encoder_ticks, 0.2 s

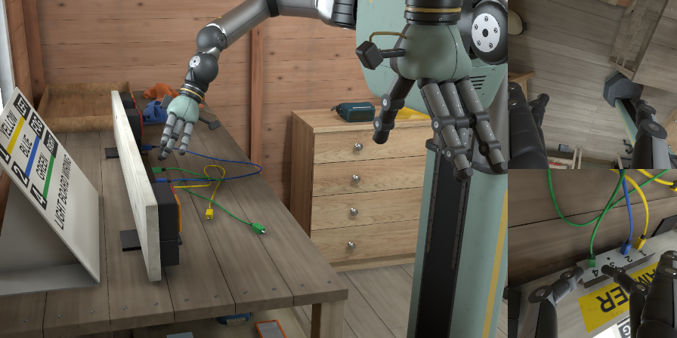R joints 97 85 -117 121 -35 -12 37, 522 -348 82, 54 27 -80, 8 93 36, 26, tips 0 -22 145, 23 100 132, 0 21 147, -23 100 132. L joints -7 145 -5 108 -53 47 -145, 435 468 325, 0 0 -100, 0 -100 0, 126, tips 0 76 145, 23 -101 130, 0 -74 147, -23 -101 130. Torso joints 731. Base. Camera 889 1013 541, -38 -86 -34, -92 40 1
3155,3016,716,3419,1650,1913,2471,26,0,-22,145,23,100,132,0,21,147,-23,100,132,1974,3703,1990,3279,1442,2579,401,126,0,76,145,23,-101,130,0,-74,147,-23,-101,130,731,0,0,2048

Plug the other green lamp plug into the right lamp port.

3156,3020,718,3426,1645,1912,2472,26,0,-23,145,23,102,129,0,21,147,-23,103,128,1975,3703,1989,3280,1442,2578,401,126,0,76,145,23,-103,129,0,-74,147,-23,-103,129,731,0,0,2048
